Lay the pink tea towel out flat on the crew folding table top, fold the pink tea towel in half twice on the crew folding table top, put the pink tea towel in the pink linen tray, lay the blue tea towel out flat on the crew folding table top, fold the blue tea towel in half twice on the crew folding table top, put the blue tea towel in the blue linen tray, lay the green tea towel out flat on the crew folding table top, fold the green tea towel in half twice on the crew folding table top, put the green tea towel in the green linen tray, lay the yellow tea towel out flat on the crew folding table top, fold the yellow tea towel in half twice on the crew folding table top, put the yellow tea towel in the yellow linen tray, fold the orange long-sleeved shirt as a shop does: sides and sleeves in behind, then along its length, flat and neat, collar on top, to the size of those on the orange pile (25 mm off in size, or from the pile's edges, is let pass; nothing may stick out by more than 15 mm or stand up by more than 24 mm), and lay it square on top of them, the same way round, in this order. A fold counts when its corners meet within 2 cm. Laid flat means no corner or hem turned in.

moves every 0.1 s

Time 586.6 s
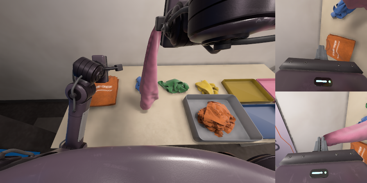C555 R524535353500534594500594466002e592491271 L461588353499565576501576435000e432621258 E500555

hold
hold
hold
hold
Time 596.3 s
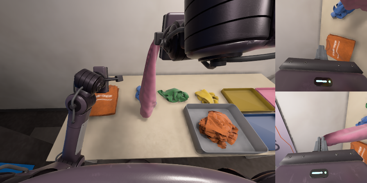C550 R524536352500534594500594466002e592492270 L461589351499565576501576435000e432622256 E500550

R500500498500499500500 L500502498501502501500
R499500498500497500500 L500503498502503502506
R499499498500494500500 L501505498503505504500
R499497498500491499500 L501506497504508506508
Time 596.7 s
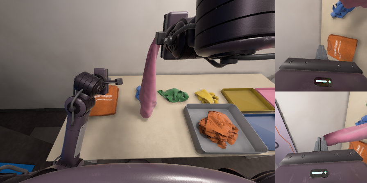C550 R523536352494535594503594466002e595494269 L461591351501562578493578438000e432623254 E500550

R499497498500490499500 L501508497505509507500
R499497497499489499500 L502509497505510508509
R499498498499489499500 L501509497505510508500
R499498499500489499500 L501509497505510507500
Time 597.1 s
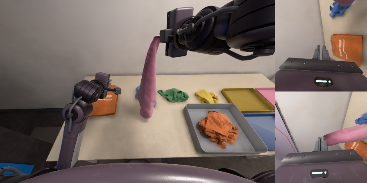C550 R523534352482536592509593465002e606502267 L461594351506558582477580445008e431624245 E500550

R499498498500489499500 L500510497505510507500
R498497497499489500500 L501510497506510507504
R498497498499489500500e515515491 L501509496506510508500
R498497498500489499500 L500509496505510508500
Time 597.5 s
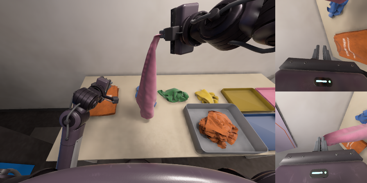C550 R522533352466537586516593467002e614510264 L462598350513551585458580458012e433625235 E500550

R498497497500489499500 L501510497505510507500
R499498498499490499500 L502510497505510507505
R499498498499490499500 L501510497505509507500
R498498497499489499500 L501510497505509507500e503499493
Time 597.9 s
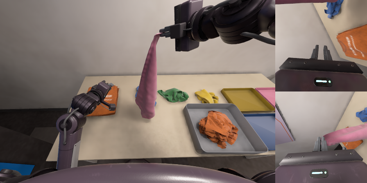C550 R522532351453539579523592468002e619516261 L462602349520547586444578471017e437625229 E500550

R498497497500489499500 L501510496505510508500
R498497497500489499500 L502510496505510507504
R499497497499489499500 L501510496505510507500
R499497497499489499500 L501510496505510507503
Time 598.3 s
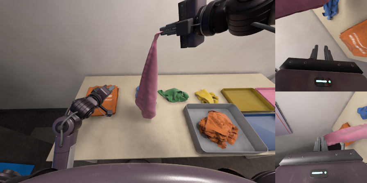C550 R522530350441541570530591472002e622521260 L463605348528543586432572486024e435624225 E500550

R498498496499489499500 L501510497505510507500
R498498496499489500500 L501510497505510507500
R499498496499490499500 L500510496505510508500
R499498496500490499500 L500510496505510508504
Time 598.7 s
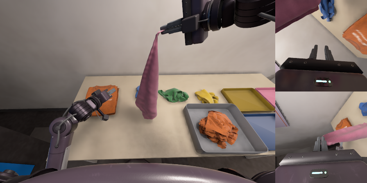C550 R521529349431542559535591476002e623523259 L463609347536541584423564502028e429622222 E500550

R499497496500489499500 L501511496505510507500
R499497497499489499500 L501511495505510507503e491498499
R499498497499489499500 L501510495506510507500
R500499497499489499500 L501510496506510507500
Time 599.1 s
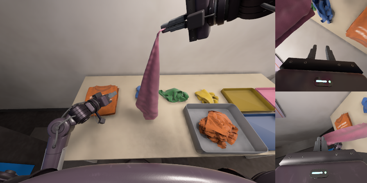C550 R521528348423544546540590481002e623524261 L464614345545538581418554519031e425621220 E500550

R500497497500489499500e496494503 L500510496505510508500
R499497496500490499500 L500510496505510508505
R499497496499490499500 L500509496505510507500
R499497496499489499500 L501510495505510507500
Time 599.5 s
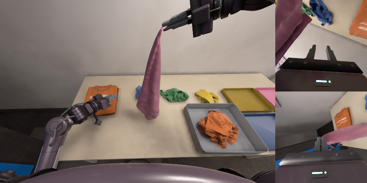C550 R521526347417545533544589487002e622522262 L464617344552538576417543536036e419619221 E500550

R500497496499489499500 L501511496505510507500
R500497496499489499500 L501510496505510507504
R500497496500489499500 L501510495505510508500
R500497496500490499500 L501510494505510508500
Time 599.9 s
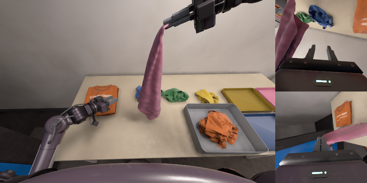C550 R522525346414547519546588493002e620520265 L465622342559539571419530551040e414617221 E500550

R501497496499490499500 L500510495505509507500
R501497496499489499500 L501510496505510507505
R501498496499489499500 L501511496505510508500
R500498496499489499500 L501511496505510508500e492496509
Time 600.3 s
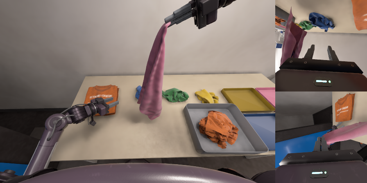C550 R522523345413548504548588499002e616517269 L466626341565541565425516565045e409615223 E500550

R501498496499489499500 L501511495505510507500
R501498496500490499500 L501510494505510507505
R501498496500490499500 L500510495505509507500
R501497496499491499500 L500508496504508506500
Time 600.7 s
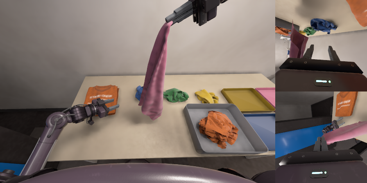C550 R523522344414550489549587506002e612514273 L466630339569543558434503575050e406614226 E500550

R501498497499493500500 L500507497503506505500
R500499498500496500500 L500505497502504503500
R500500498500498500500
hold
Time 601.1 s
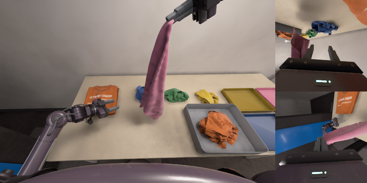C550 R523522344415550484549587508002e610513274 L466632338570545556438499579050e404613227 E500550

hold
R500501498
hold
hold
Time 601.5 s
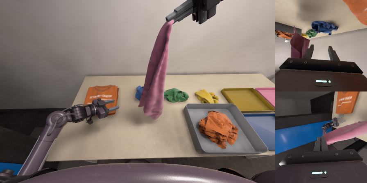C550 R523522344415550484549587508002e610513275 L466632338570545556438499579050e404613227 E500550

L500501500
hold
hold
L500500499
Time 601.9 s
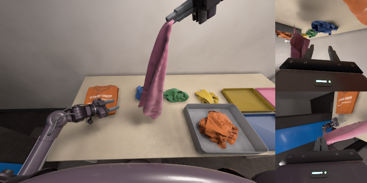C550 R523522344415550484549587508002e610513275 L466632339570545556438499579050e404613227 E500550

hold
hold
hold
hold
hold
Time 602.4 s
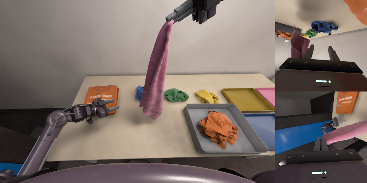C550 R523522344415550484549587508002e610513274 L466632339570545556438499579050e404613227 E500550

hold
hold
hold
hold
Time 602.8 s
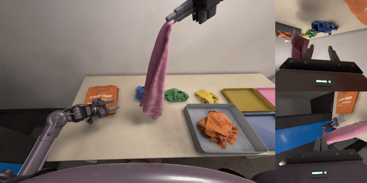C550 R523522344415550484549587508002e610513274 L466632339570545556438499579050e404613227 E500550

hold
hold
hold
hold
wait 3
